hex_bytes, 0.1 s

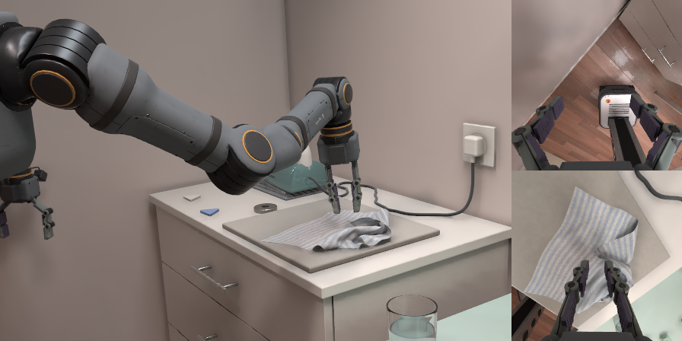R 159 392 1312, 10 99 9, 97 -8 -22, 28. L -569 479 1485, 0 100 0, 97 0 -25, 106. Camera 1312, -2 23 97, 100 7 0

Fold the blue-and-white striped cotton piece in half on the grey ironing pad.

7528437E98197C99CABD68007FF800800800800000
